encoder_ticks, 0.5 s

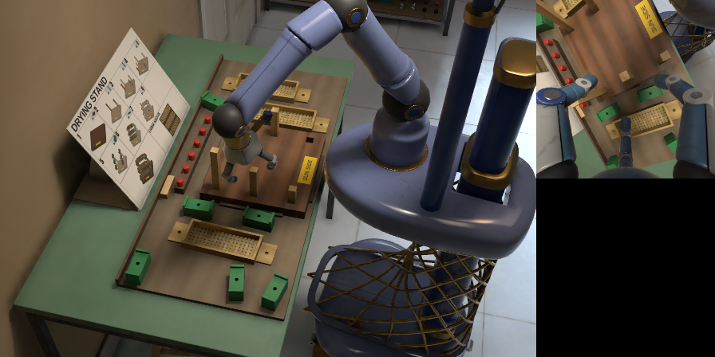R joints -34 27 17 103 -25 73 -64, 376 228 197, 2 -42 -91, -60 72 -35, 89, tips 0 -52 147, 45 26 147, -45 26 147. Torso joints 530. Base. Camera -87 1312 1420, 24 -63 -74, -93 -36 0
1663,2351,2241,3217,1759,2876,1316,89,0,-52,147,45,26,147,-45,26,147,530,0,0,2048

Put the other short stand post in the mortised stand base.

1694,2385,2189,3109,1804,2887,1442,89,0,-53,147,46,26,147,-45,26,147,530,0,0,2048
